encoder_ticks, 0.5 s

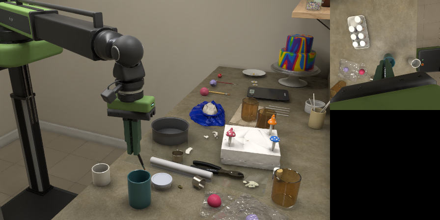R joints 26 376 0 -88 57, 863 -394 213, 3 -2 -100, -99 -12 -2, 6. Torso joints 879. Camera 1236 -1020 638, -38 84 -40, 91 41 0
2342,376,2047,1044,2702,6,879

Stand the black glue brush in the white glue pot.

2351,358,2055,1041,2722,0,879
